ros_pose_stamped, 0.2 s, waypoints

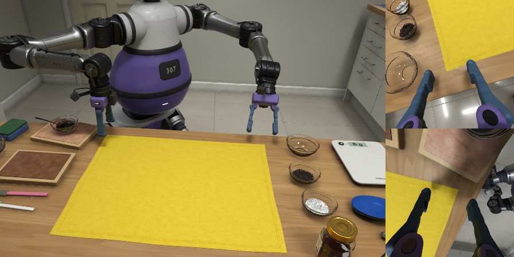R 365 -428 805, 0 0 -100, -71 71 0, 79. L 716 -27 802, 41 -50 -77, -77 -64 0, 71. Camera 1231 -802 1356, -64 56 -53, 65 76 2
right_pose: {position: {x: 0.3651, y: -0.4282, z: 0.8049}, orientation: {x: -0.382, y: 0.924, z: 0.000, w: 0.000}}
right_gripper: {position: 0.0786}
left_pose: {position: {x: 0.7161, y: -0.0272, z: 0.8025}, orientation: {x: 0.852, y: -0.397, z: 0.309, w: 0.147}}
left_gripper: {position: 0.0707}

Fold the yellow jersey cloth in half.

right_pose: {position: {x: 0.3640, y: -0.4275, z: 0.7811}, orientation: {x: -0.380, y: 0.925, z: 0.002, w: 0.003}}
right_gripper: {position: 0.0511}
left_pose: {position: {x: 0.7270, y: -0.0425, z: 0.7846}, orientation: {x: 0.851, y: -0.399, z: 0.310, w: 0.143}}
left_gripper: {position: 0.0425}
